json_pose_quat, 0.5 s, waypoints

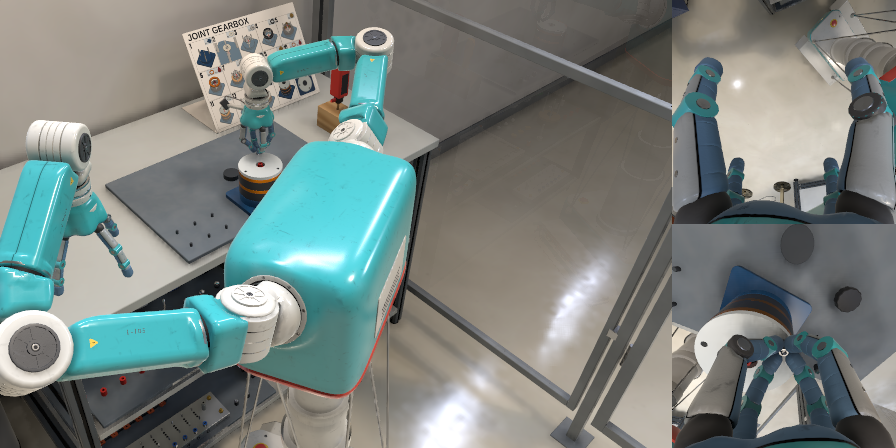R 342 -422 993, 0 0 -100, -70 -72 0, 8, tips 0 -10 122, 10 0 122, 0 11 122, -12 0 122. L 322 270 1203, 0 0 -100, 0 -100 0, 126, tips 0 73 123, 73 0 123, 0 -73 123, -73 0 123. Base. Camera -266 888 1947, 21 -74 -64, -94 -33 6
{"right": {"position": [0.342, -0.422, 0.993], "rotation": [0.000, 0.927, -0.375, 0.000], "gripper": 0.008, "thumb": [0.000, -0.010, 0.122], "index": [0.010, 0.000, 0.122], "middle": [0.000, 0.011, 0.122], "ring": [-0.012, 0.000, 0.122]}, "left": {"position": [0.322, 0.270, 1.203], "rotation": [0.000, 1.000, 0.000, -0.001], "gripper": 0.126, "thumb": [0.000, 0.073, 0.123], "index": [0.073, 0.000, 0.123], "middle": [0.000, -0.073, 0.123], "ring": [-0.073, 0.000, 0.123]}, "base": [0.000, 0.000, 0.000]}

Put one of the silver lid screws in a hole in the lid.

{"right": {"position": [0.341, -0.422, 0.985], "gripper": 0.000, "thumb": [0.000, -0.008, 0.122], "index": [0.007, 0.000, 0.121], "middle": [0.000, 0.009, 0.120], "ring": [-0.009, -0.001, 0.120]}}
